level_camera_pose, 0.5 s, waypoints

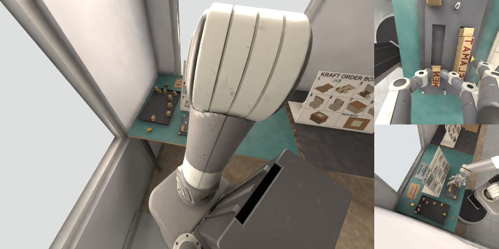R 121 632 428, 2 100 2, 18 -3 98, 15, tips 0 -20 175, 30 94 176, 0 17 178, -30 94 176. Base. Head -42 54. Camera 678, 0 81 59, 100 0 0
R530658357502600502518497598015t500500500i500500500m500500500r500500500 B500500500 E500500

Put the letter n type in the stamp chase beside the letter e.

R531658357502600502518497598020t500497500m500503500
